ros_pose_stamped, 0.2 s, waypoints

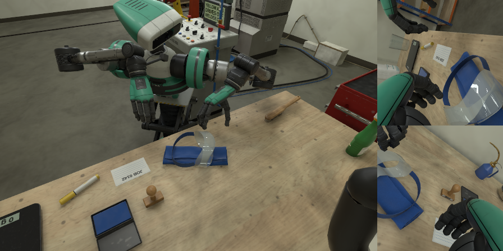R 456 108 153, 0 -1 -100, 85 53 0, 46, tips 15 16 125, 21 77 125, 4 77 125, -12 78 122, -28 80 109. L 444 350 147, 41 17 -90, -38 93 0, 68, tips 15 -5 125, 21 -88 125, 4 -88 126, -13 -89 122, -28 -91 108. Camera 991 409 624, -72 -20 -67, -27 96 -1
right_pose: {position: {x: 0.4564, y: 0.1077, z: 0.1530}, orientation: {x: 0.483, y: 0.876, z: -0.002, w: 0.001}}
right_gripper: {position: 0.0458}
right_thumb: {thumb_x: 0.0150, thumb_y: 0.0163, thumb_z: 0.1246}
right_index: {index_x: 0.0211, index_y: 0.0770, index_z: 0.1255}
right_middle: {middle_x: 0.0036, middle_y: 0.0772, middle_z: 0.1250}
right_ring: {ring_x: -0.0123, ring_y: 0.0779, ring_z: 0.1216}
right_little: {little_x: -0.0276, little_y: 0.0796, little_z: 0.1089}
left_pose: {position: {x: 0.4438, y: 0.3503, z: 0.1468}, orientation: {x: -0.187, y: 0.955, z: 0.044, w: 0.224}}
left_gripper: {position: 0.0679}
left_thumb: {thumb_x: 0.0149, thumb_y: -0.0054, thumb_z: 0.1246}
left_index: {index_x: 0.0210, index_y: -0.0883, index_z: 0.1255}
left_middle: {middle_x: 0.0041, middle_y: -0.0882, middle_z: 0.1255}
left_ring: {ring_x: -0.0128, ring_y: -0.0890, ring_z: 0.1218}
left_little: {little_x: -0.0280, little_y: -0.0911, little_z: 0.1083}

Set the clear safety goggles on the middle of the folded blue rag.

right_pose: {position: {x: 0.4564, y: 0.1078, z: 0.1531}, orientation: {x: 0.483, y: 0.876, z: -0.002, w: 0.001}}
right_thumb: {thumb_x: 0.0151, thumb_y: 0.0161, thumb_z: 0.1246}
right_index: {index_x: 0.0211, index_y: 0.0772, index_z: 0.1255}
right_ring: {ring_x: -0.0122, ring_y: 0.0781, ring_z: 0.1217}
right_little: {little_x: -0.0276, little_y: 0.0798, little_z: 0.1089}
left_pose: {position: {x: 0.4284, y: 0.3717, z: 0.1754}, orientation: {x: -0.188, y: 0.956, z: 0.045, w: 0.222}}
left_gripper: {position: 0.0685}
left_thumb: {thumb_x: 0.0149, thumb_y: -0.0049, thumb_z: 0.1246}
left_index: {index_x: 0.0209, index_y: -0.0876, index_z: 0.1255}
left_middle: {middle_x: 0.0041, middle_y: -0.0877, middle_z: 0.1255}
left_ring: {ring_x: -0.0128, ring_y: -0.0886, ring_z: 0.1217}
left_little: {little_x: -0.0270, little_y: -0.0906, little_z: 0.1086}
